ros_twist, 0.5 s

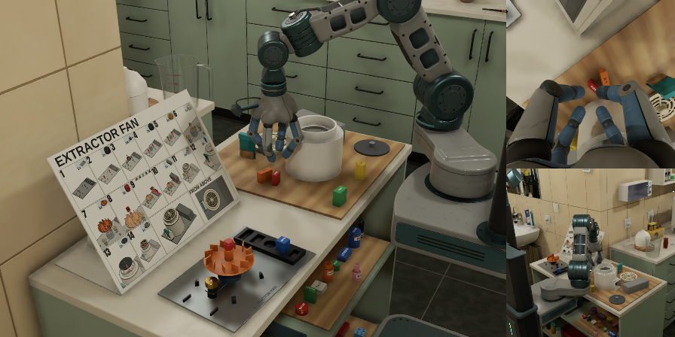R 489 90 109, 1 -7 -100, 17 -98 7, 33, tips 0 -26 157, 26 0 157, 0 26 157, -26 0 157. Base. Camera -175 1287 797, 46 -75 -47, -86 -51 -1

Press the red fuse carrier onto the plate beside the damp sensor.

twist: {linear: {x: 0.008, y: -0.008, z: -0.015}, angular: {x: 0.00, y: 0.00, z: 0.00}}
gripper: {position: 0.033}
thumb: {thumb_x: 0.000, thumb_y: 0.000, thumb_z: 0.000}
index: {index_x: 0.000, index_y: 0.000, index_z: 0.000}
middle: {middle_x: 0.000, middle_y: 0.000, middle_z: 0.000}
ring: {ring_x: 0.000, ring_y: 0.000, ring_z: 0.000}
cmd_vel: {linear: {x: 0.000, y: 0.000}, angular: {z: 0.000}}
